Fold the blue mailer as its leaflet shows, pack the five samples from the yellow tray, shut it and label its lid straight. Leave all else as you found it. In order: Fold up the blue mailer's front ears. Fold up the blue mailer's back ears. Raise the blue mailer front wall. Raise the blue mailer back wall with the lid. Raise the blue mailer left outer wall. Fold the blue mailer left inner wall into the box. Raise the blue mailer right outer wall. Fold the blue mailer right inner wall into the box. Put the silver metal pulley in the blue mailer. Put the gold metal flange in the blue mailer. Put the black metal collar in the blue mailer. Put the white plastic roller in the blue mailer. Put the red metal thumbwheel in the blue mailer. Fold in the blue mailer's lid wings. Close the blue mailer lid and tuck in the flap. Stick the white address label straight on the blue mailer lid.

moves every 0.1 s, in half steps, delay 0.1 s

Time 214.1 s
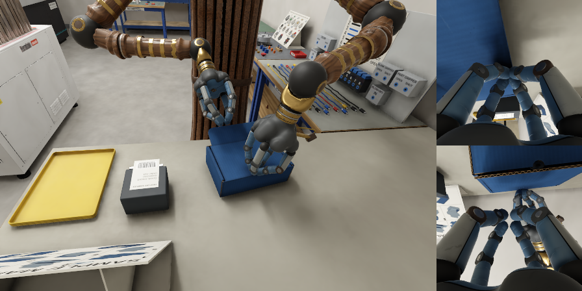C540 R512591393533550420572432487013t500484679i516500679m500517679r484500679e386549460 L537612357473596490578515440002t500512674i509501674m500490676r493501677e629523434

L505520473m500529480
L501518487
hold
hold
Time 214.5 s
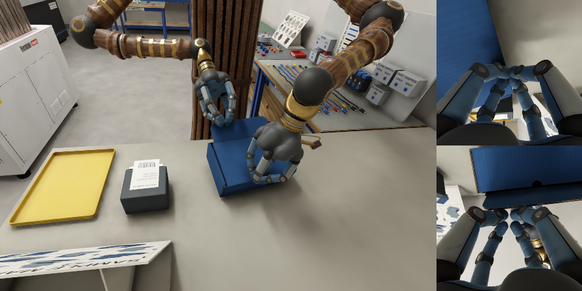C540 R512592393533550420572432486013t500484679i516500679m500517679r484500679e386549460 L538613350473596490578515440002t500512675i509501674m500491676r493502677e626522432

L501498502500500500500
Li477499483
Lt500487491i477500483m501529479r529498478
Li478500483m501528479r528497478
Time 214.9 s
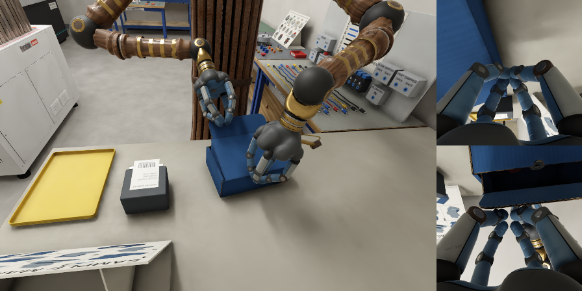C540 R512592393533550420572432486013t500484679i516500679m500517679r484500679e385550460 L538613350473596490578516440002t500512674i509501674m500490677r493502677e626523432

Lm502528479
Lt500489491i480501484m502526480r526497479
Lt500495495i488501491m502517487r518497487
L503504501t500501499i496501497m502509494r509498494
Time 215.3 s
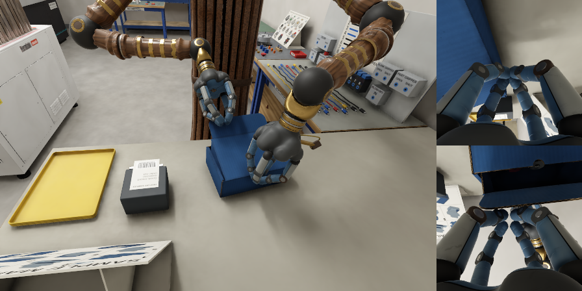C540 R512591393533550420572432487013t500484679i516500679m500517679r484500679e385549460 L538613350473596490578515440003t500513674i509501674m500491676r493502677e627522432

R502498506 L503510503497500499500t500506503i505501502m503499500r500498500
L502512506t500506503i505501502m503498500r498498500
R502498506 Lr499498500
L501500504t500498499i497500498m501505497r505499497
